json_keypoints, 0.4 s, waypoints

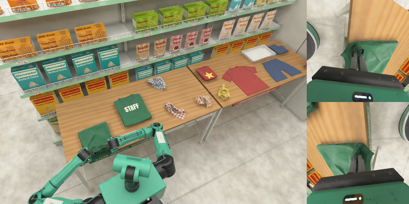R 517 -33 867, 43 1 -90, -90 10 -43, 4. L 538 150 868, 42 -11 -90, 90 -10 43, 5. Base. Camera -258 113 2359, 52 -36 -77, -53 -85 4
{"right": {"points": [465.0, -34.8, 975.5, 527.3, -34.5, 872.2, 505.8, -32.2, 862.1]}, "left": {"points": [487.5, 163.2, 975.8, 548.8, 148.6, 873.0, 526.3, 151.1, 862.2]}, "base": [0.0, 0.0, 0.000]}

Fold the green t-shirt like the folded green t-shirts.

{"right": {"points": [447.2, -35.7, 943.6, 520.8, -35.8, 848.0, 499.2, -33.4, 834.7]}, "left": {"points": [467.1, 166.0, 943.4, 536.6, 150.1, 846.4, 519.7, 152.0, 836.0]}, "base": [-0.2, 0.0, 0.000]}
